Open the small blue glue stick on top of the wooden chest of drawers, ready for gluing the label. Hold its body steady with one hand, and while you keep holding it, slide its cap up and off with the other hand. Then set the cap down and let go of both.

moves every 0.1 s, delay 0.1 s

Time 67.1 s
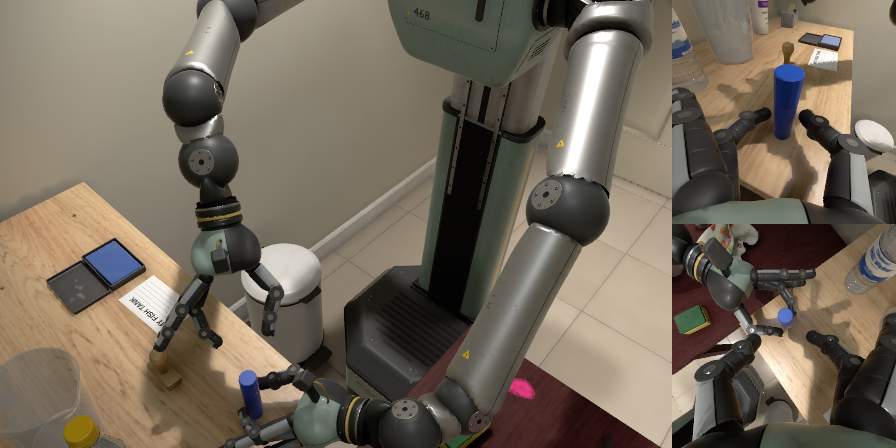C543 R469652364514582444403500476052t500464645i523603629m500534647r477603629e459588479 L472678353412530536538500593033t500527645i523402633m500476646r477402633e577615384

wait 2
Lt500498500m500503500
Lt500497499m500505499
Lt500500501m500500501
Lt500499500m500501500
Lt500493498i500497498m500510497r500497498
Lt500498500i500496496m500502500r500496496
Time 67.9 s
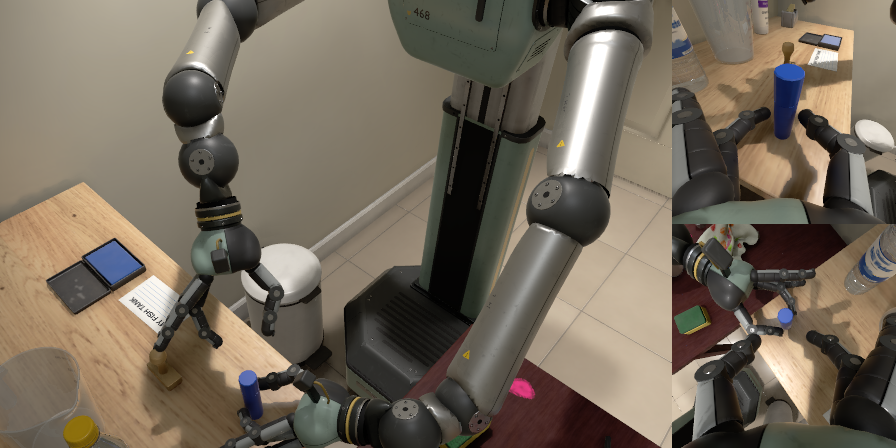C543 R469652364514582444403500476052t500464645i523603629m500534647r477603629e459588479 L473678353412530536538500593032t500526645i523402633m500476647r477402633e577615384

Lt500496500m500502500
Lt500493498i500500499m500509497r500500499
Lt500486495i500506505m500521491r500506505
Lt500501501i500499499m500498501r500499499
Lt500496499i500499500m500505499r500499500
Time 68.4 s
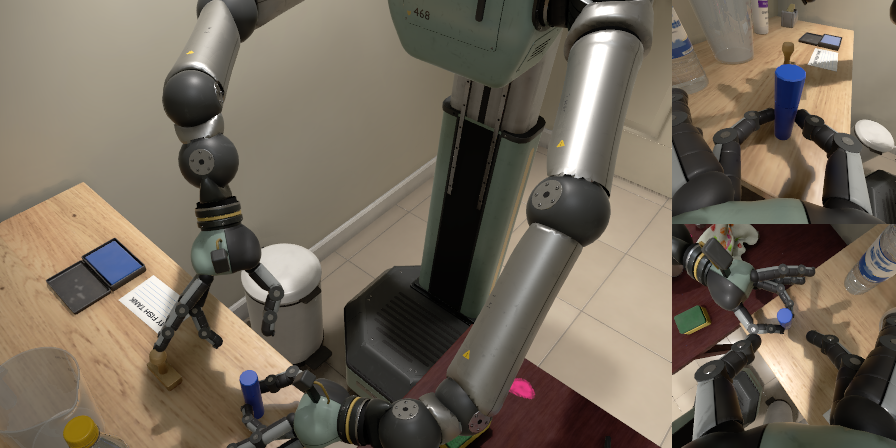C543 R469652364514582444403500476052t500464645i523603629m500534647r477603629e459588479 L473678353412530536538500593018t500520644i523401632m500484645r477401632e577615384

Lt500491497i500504503m500513496r500504503
Lt500484494m500523490
Lt500478490i500506505m500531483r500506505
Lt500478490i500507505m500531483r500507505
Lt500477490i500507504m500533482r500507504
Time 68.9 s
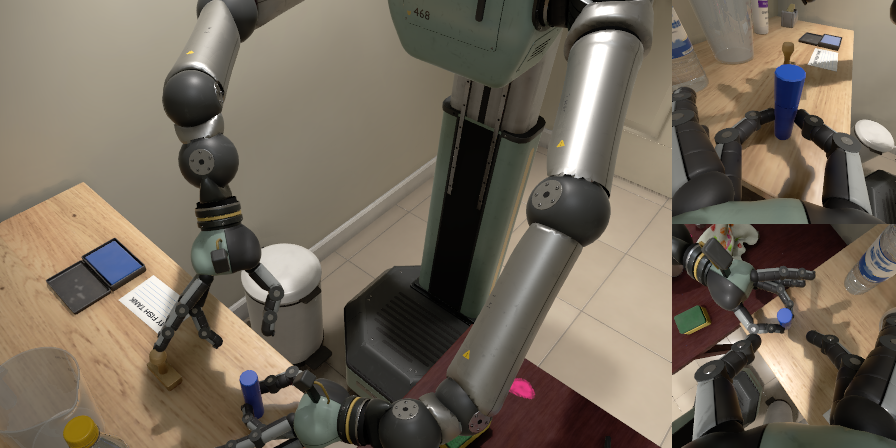C543 R469652364514582444403500476052t500464645i523603629m500534647r477603629e459588479 L473678353412530536538500593017t500519644i523405635m500485645r477405635e577615384

Li500507504r500507504
Li500507504r500507504
Li500507504r500507504
Li500507504r500507504
Li500507503r500507503
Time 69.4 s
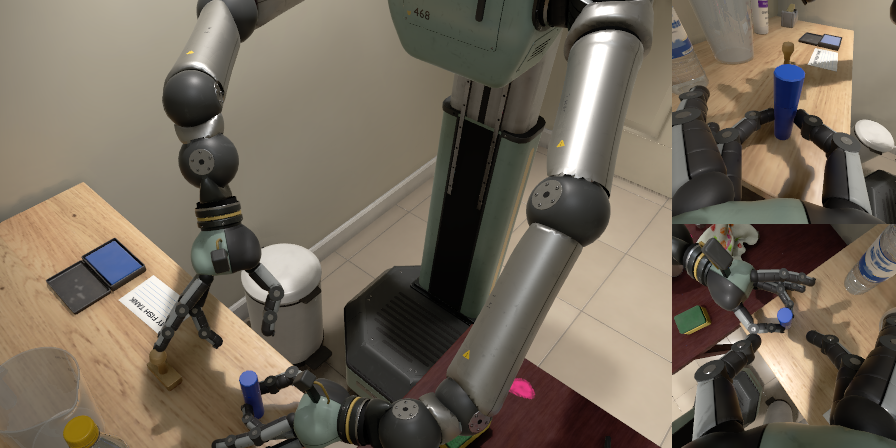C543 R469652364514582444403500476052t500464645i523603629m500534647r477603629e459588479 L473678353412530536538500593017t500519644i523416642m500484645r477416642e577615384

R501500502t500501500
R501501500
R501503499m500499500
R501505498500500501500e509508493
R501507497t500502500m500498500
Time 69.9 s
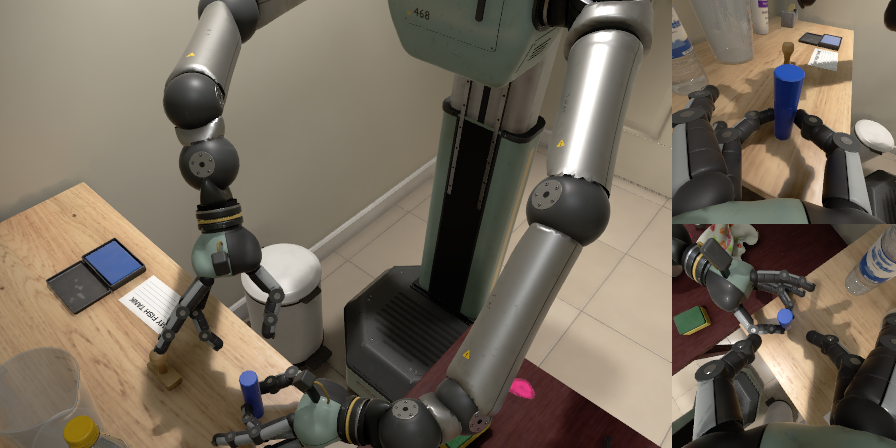C543 R469653363514582444403500476052t500464645i523603629m500534647r477603629e460590478 L473678353412530536538500593017t500519644i523422645m500484645r477422645e577615384

R501508496500500502500t500504499i500499501m500495499r500499501
R502507495t500501500i500500501m500499500r500500501
R502509495500500502500t500501500m500499500e513507492
R502510495t500505499i500498502m500492499r500498502e515510490
R502510495500500502500t500502500i500499500m500498500r500499500e515508490
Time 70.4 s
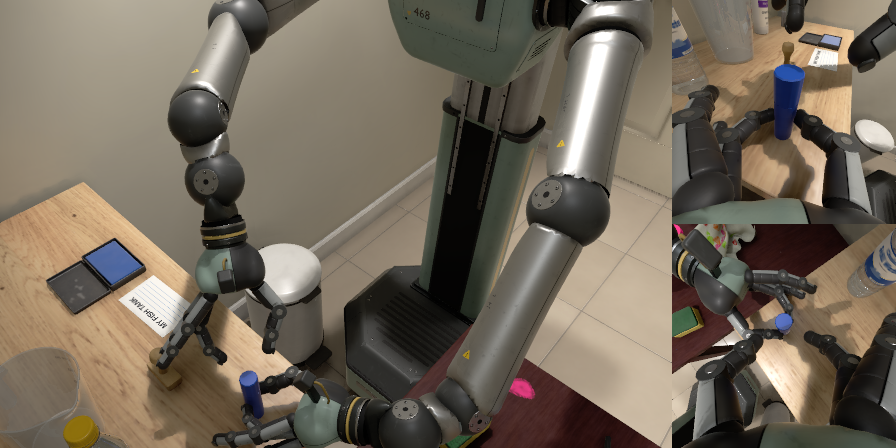C543 R470657360512582444403497476047t500466645i523603629m500531646r477603629e464592475 L473678353412530536538500593017t500519644i523422645m500484645r477422645e577615384

R502509495t500502500i500501499m500498500r500501499e514504491
R502509495499501502500t500506499i500500499m500493498r500500499e513505490
R502508495t500502500i500503497m500499500r500503497e514506491
R501507496500500501500i500503497m500499500r500503497e516504491
R502506497500500501500t500500501m500503501
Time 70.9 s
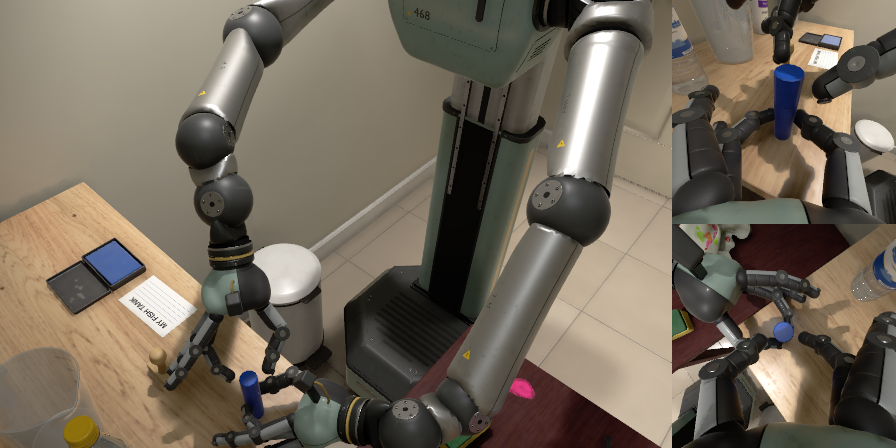C543 R470663356509582444403494476035t500471644i523599633m500524645r477599633e470596471 L473678353412530536538500593017t500519644i523422645m500484645r477422645e577615384

R502506499t500501501
R501504500500500501500t500501500
hold
hold
hold
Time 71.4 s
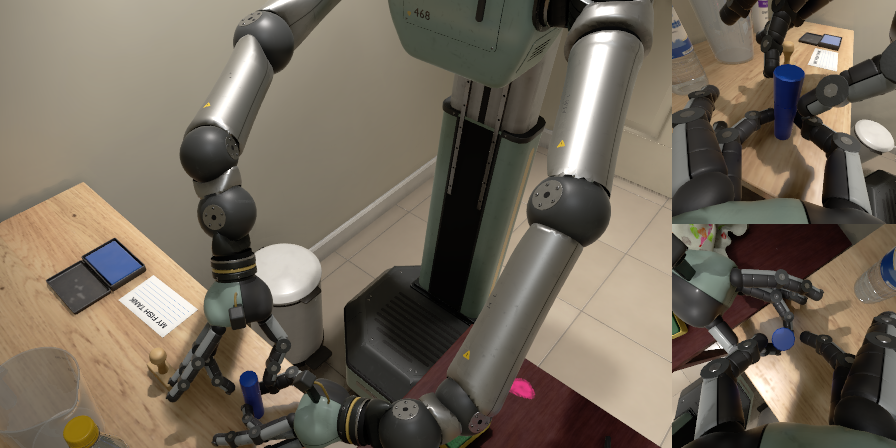C543 R471666354508583444403493476037t500472645i523599633m500526646r477599633e474597469 L473678353412530536538500593017t500519644i523422645m500484645r477422645e577615384

hold
hold
hold
R501498503
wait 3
Rt500504500m500497500
Rt500504499m500495499
Rt500500501m500501500
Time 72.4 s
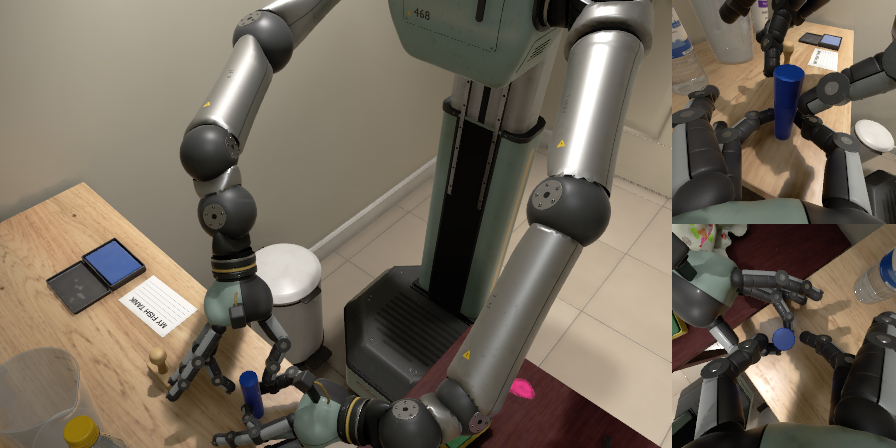C543 R471666354508583444403493476034t500473645i523599633m500525646r477599633e474597469 L473678353412530536538500593017t500519644i523422645m500484645r477422645e577615384

Rt500502500m500499500
Rt500505499i500503497m500492499r500503497
Rt500501500i500504496m500501501r500504496
Rt500501500m500500501
Rm500501501
Rt500503500m500497500
Rt500504499i500504497m500493498r500504497
Rt500499500i500504496m500499500r500504496
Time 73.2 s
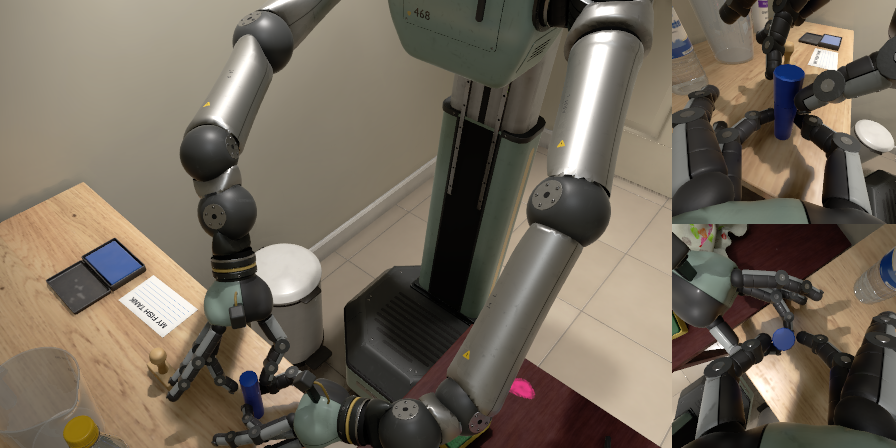C543 R471666354508583444403493476026t500477645i523598633m500521647r477598633e474597469 L473678353412530536538500593017t500519644i523422645m500484645r477422645e577615384

Rt500501500m500499500
Rt500504499i500501499m500493498r500500499
Rt500510497i500494505m500486495r500494505
Rt500511497i500494505m500483494r500494505
Rt500510497i500494505m500485495r500494505
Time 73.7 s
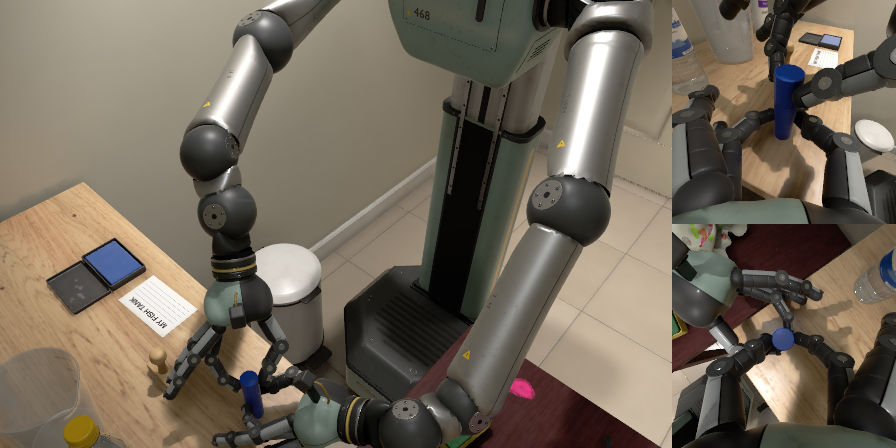C543 R471666354508583444403493476019t500480644i523599632m500516645r477599632e474597469 L473678353412530536538500593017t500519644i523422645m500484645r477422645e577615384

Rt500517493i500494505m500476488r500494505
Rt500521491i500493505m500470484r500493504
Rt500522490m500468482r500493504
Rt500523490i500495503m500467482r500493504
Ri500494503r500493504
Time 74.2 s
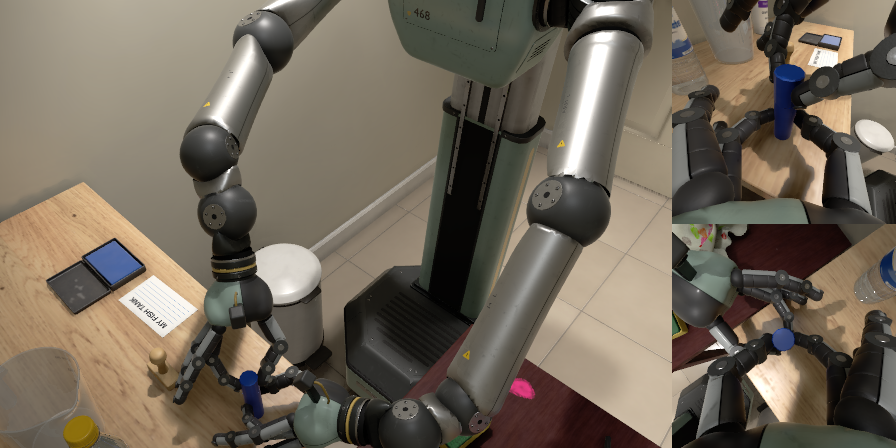C543 R471666354508583444403493476017t500481644i523590639m500516645r477589639e474597469 L473678353412530536538500593017t500519644i523422645m500484645r477422645e577615384

Ri500494504r500494504
Ri500494503r500493503
Ri500495502r500494503
hold
Ri500497501
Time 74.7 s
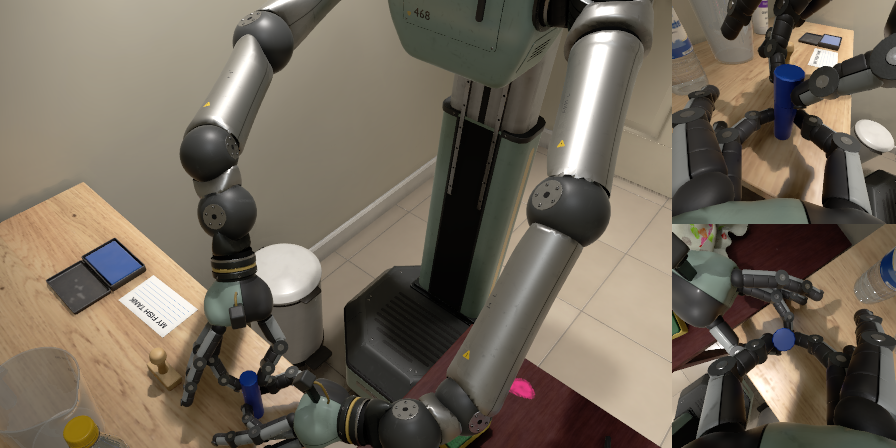C543 R471666354508583444403493476016t500482644i523580644m500516645r477578645e474597469 L473678353412530536538500593017t500519643i523422645m500484645r477422645e577615384

R501497503
hold
R501496502
R500495502
R500494502
R501494503 L501499503
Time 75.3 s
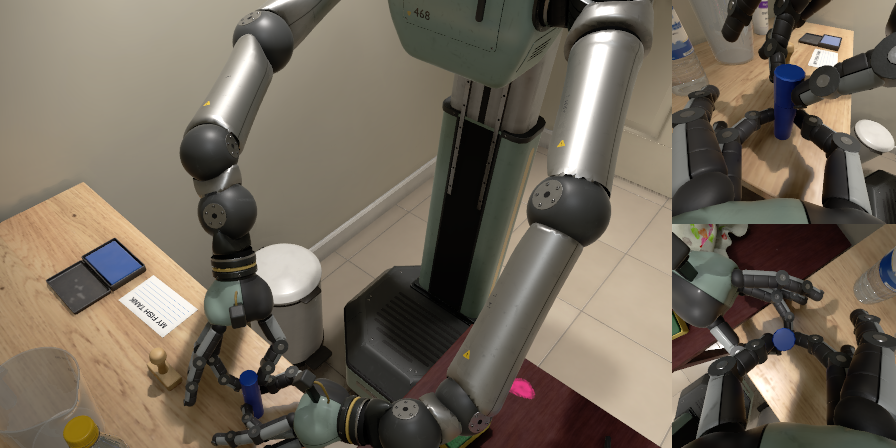C543 R471665354508583444403493476017t500482644i523579644m500516645r477578645e474596469 L473677352412530536538500593017t500519643i523422645m500484645r477422645e577615384

R501493503
R500492503
R500491502
R500495504
R501496504
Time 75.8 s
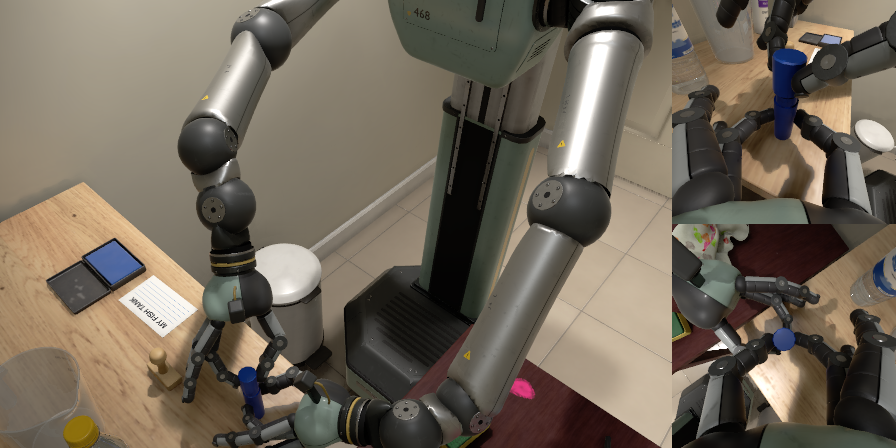C543 R471662354508583444403493476016t500482644i523579644m500516646r477578645e473595469 L473678353412530536538500593017t500519644i523422645m500484645r477422645e577615384

R500495503
R500494502
R500493502
R501493503
R500493503
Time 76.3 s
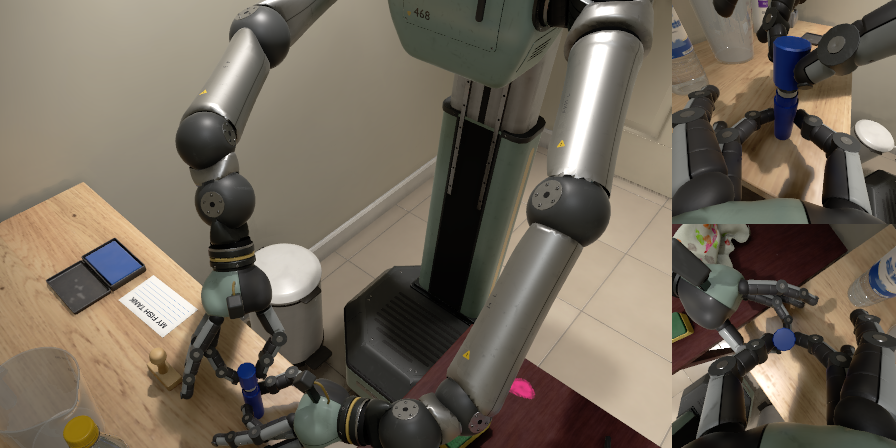C543 R471660354508583444403493476016t500482644i523579644m500516646r477578645e473594469 L473678353412530536538500593017t500519644i523422645m500484645r477422645e577615384

R500493503
R501493503
R501494503
R501495502
R500496502
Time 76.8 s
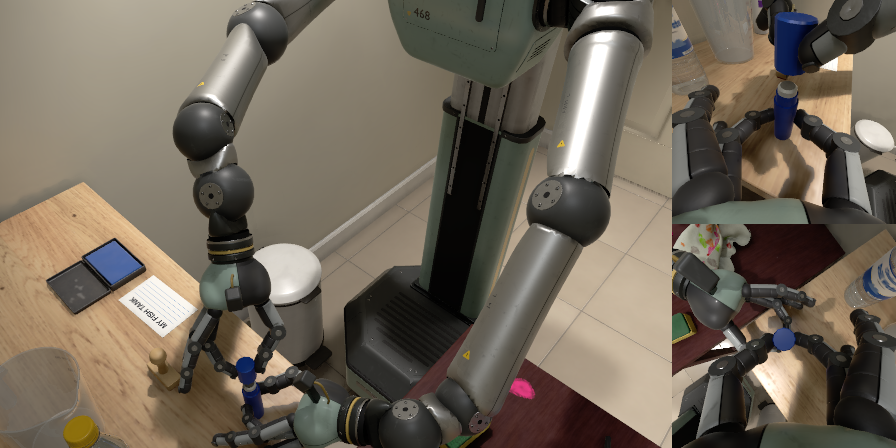C543 R471657354508583444403493476016t500482644i523579644m500516646r477578645e472593469 L473678353412530536538500593017t500519644i523422645m500484645r477422645e577615384

R501497503
hold
hold
R499498506500498500500
R498498510499497500500 Lt500479491m500534481
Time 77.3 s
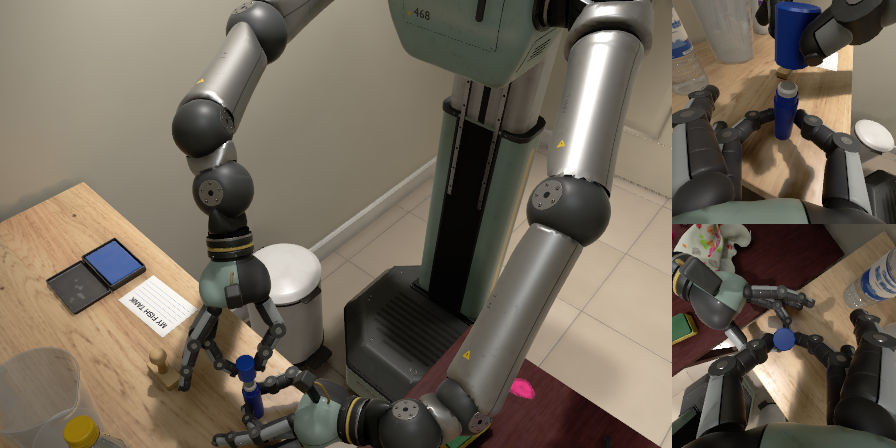C543 R471656355508583444403493476016t500482644i523579644m500516646r477578645e472593469 L473678353412530536538500593017t500519644i523422645m500484645r477422645e577615384

R498498513499495500500
R497499515500494500500
R497500515500493500500
R498501515500493500500
R497503516500492501500
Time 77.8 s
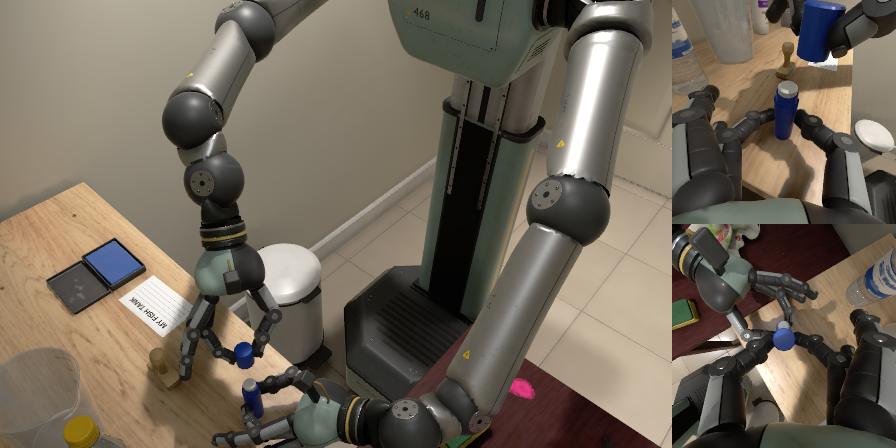C543 R470656360513582445406493467016t500482644i523579644m500516646r477578645e466595474 L473678353412530536538500593017t500519644i523422645m500485645r477422645e577615384

R497504515499491501500
R497506515499491500500
R497508514500491500500
R498510512500491500500
R498511510500492500500
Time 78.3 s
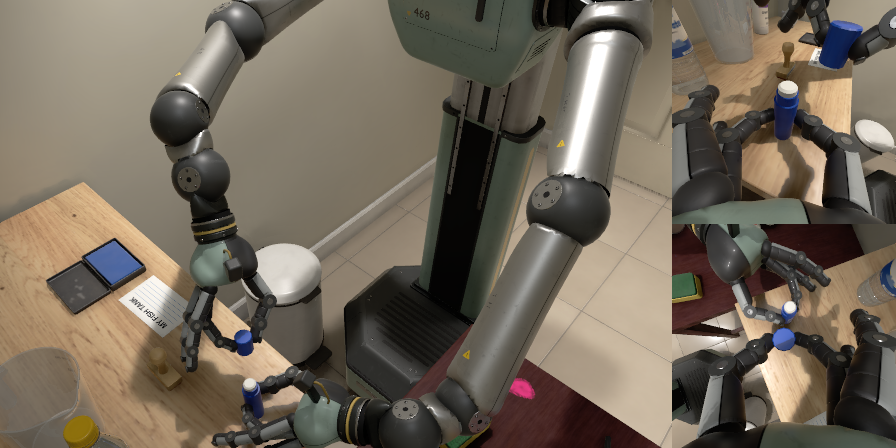C543 R468660368521582447413491451016t500482644i523579644m500516646r477578645e461597480 L473678353412530536538500593017t500519644i523422645m500485645r477422645e577615384

R498513510500492501500
R499513509500492501500i500499501m500466481
R499514508499493500500
R499514506499493500500
R499516506500493501500
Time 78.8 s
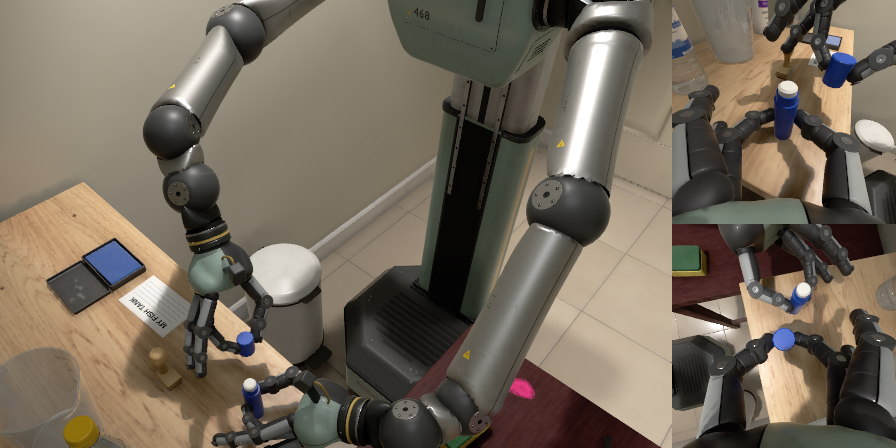C543 R468667371528582450420490440016t500482644i523579645m500516646r477578645e461599480 L473678353412530536538500593017t500519644i523422645m500485645r477422645e577615384

R500515504500494501500
R501514504
R501513505500499500500
R501512505
R501511503
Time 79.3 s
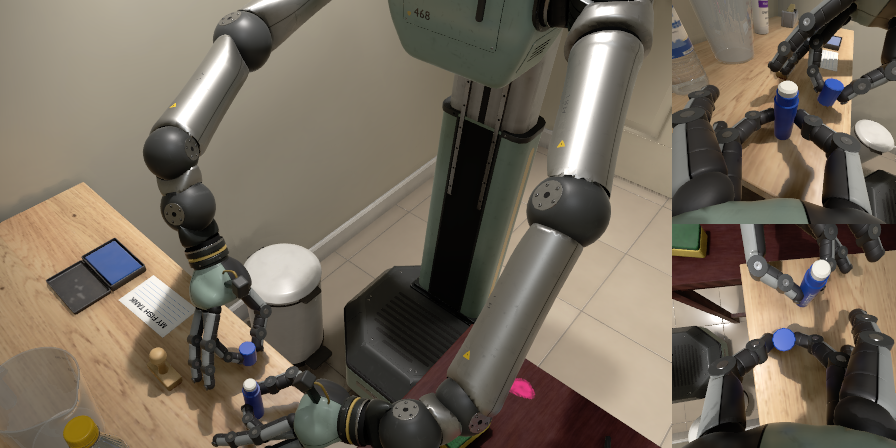C543 R467676373531582453426490434016t500482644i523578645m500516646r477578645e464601478 L473678353412530536538500593017t500519644i523422645m500485645r477422645e577615384

R501509502
R501507503
R500505503
R500504503
R501503503
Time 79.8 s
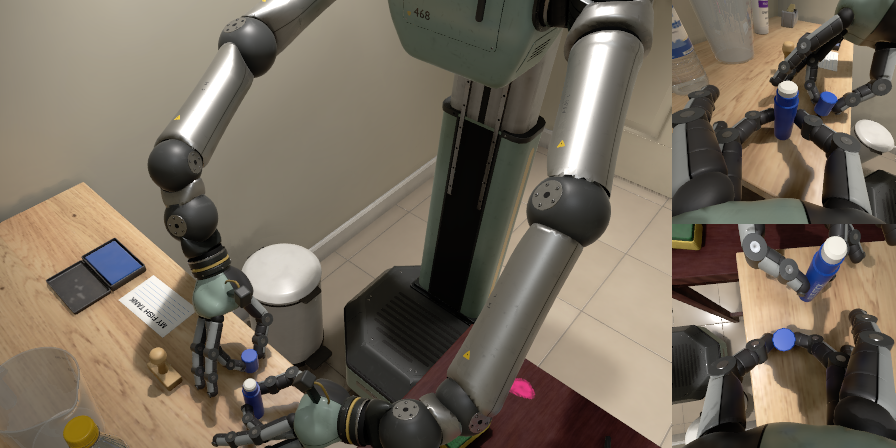C543 R467680373531582453426490434016t500482644i523578645m500516646r477578645e466602477 L473678352412530536538500593017t500519644i523422645m500485645r477422645e577615384

R501503503
hold
hold
hold
Rt500517493i500499500m500472486
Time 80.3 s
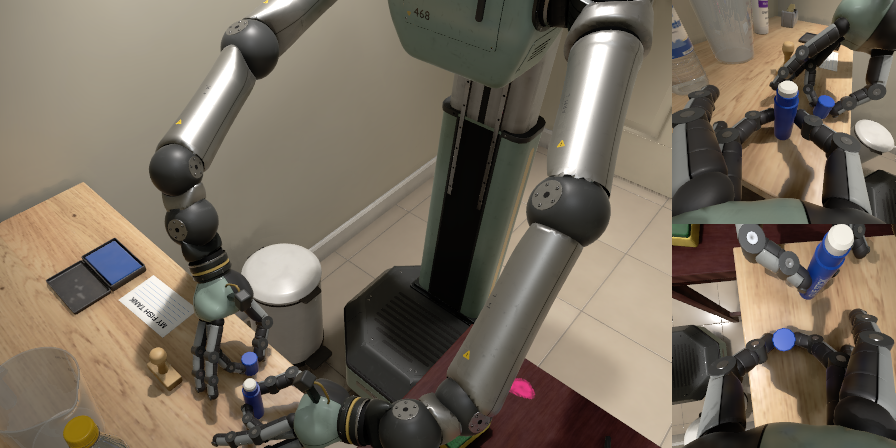C543 R467682373531582453426490434017t500482644i523577645m500516646r477578645e467603476 L473678353412530536538500593017t500519644i523422645m500485645r477422645e577615384

Rt500514494m500476489
Rt500507497m500487495
Rt500501500i500501500m500499500
Rt500500499m500501500 Lt500482493m500529485
Rt500500499 Lt500484494m500526487
Rt500499500 Lt500486495m500523489
Rm500500499 Lt500487496m500521491
Rt500495501i500503498m500505500r500503499 Lt500488496m500520491
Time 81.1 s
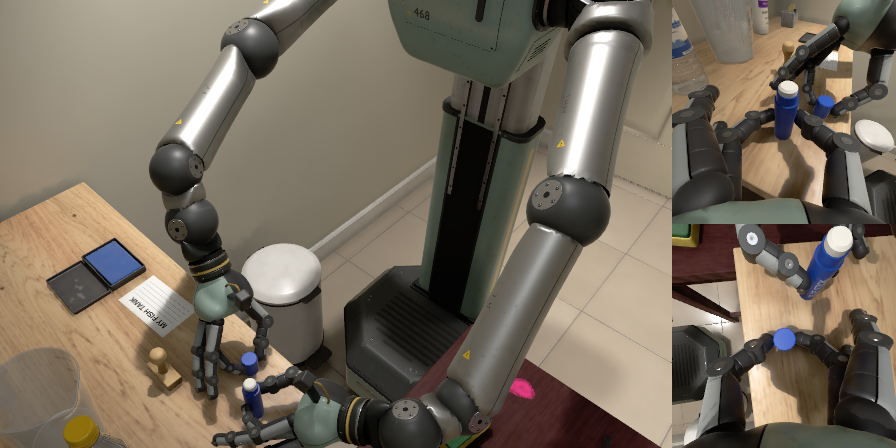C543 R467682373531582453426490434021t500480644i523578645m500519646r477578645e467603476 L473678353412530536538500593017t500519644i523422645m500485645r477422645e577615384

Rt500493500i500513493m500507500r500513493 Lt500489496m500518492
Rt500494501i500517490r500514492 Lm500517493
Rt500497500i500517488r500516489 Lt500490496m500516493
Rt500497501m500503501r500513491 Lt500495498m500509497
Rt500495500i500508493m500505500r500509493 Lt500499500m500501500
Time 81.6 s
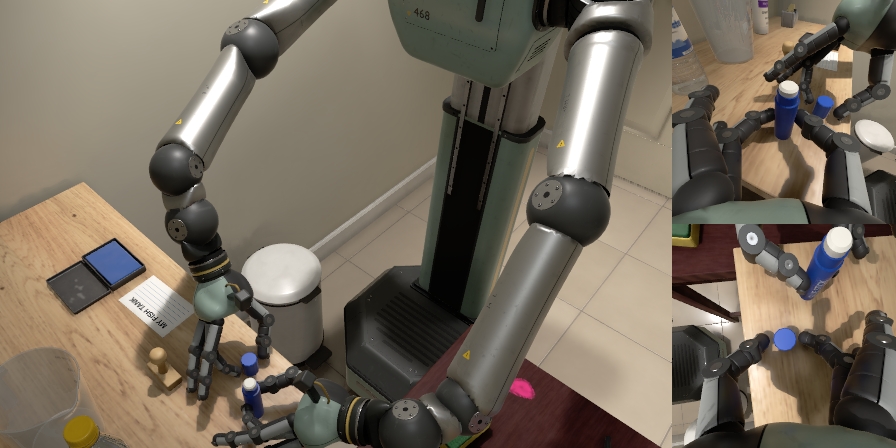C543 R467682373531582453426490434034t500473645i523595635m500525646r477594636e467603476 L473678353412530536538500593018t500520644i523422645m500485645r477422645e577615384

Rm500504500r500506495 Lt500501500m500499500
Ri500503498m500503500
hold
Ri500501499 Li500498499m500500499r500498499
Rt500496500m500504500 Lt500503500m500497500
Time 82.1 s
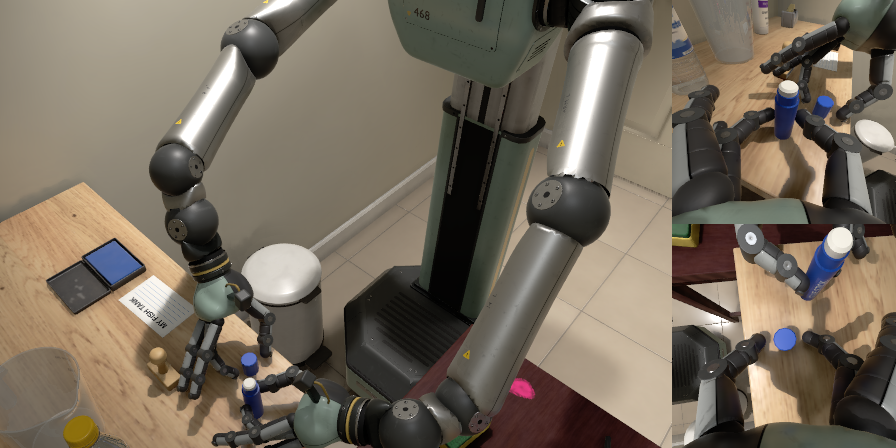C543 R467682373531582453426490434043t500469645i523602630m500529646r477602630e467603476 L473678353412530536538500593022t500522645i523422645m500483646r477422645e577615384

Lt500506500i500491496m500493500r500491496
Rt500497500 Li500485492m500493501r500485492
Lt500503500i500486492r500486492
Li500487491r500487491
Li500490492r500490492
